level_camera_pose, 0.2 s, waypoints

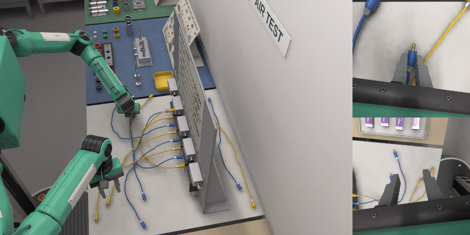R -219 1022 555, 8 99 -15, -90 1 -44, 40. L -236 1338 1191, 1 88 47, 100 0 -2, 14. Base. Camera 1355, 0 76 65, 100 0 0
R445755389508599485410501456040 L441834548501588547600500498014 B500500500

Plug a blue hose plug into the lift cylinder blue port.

L440830547502588547600500496000
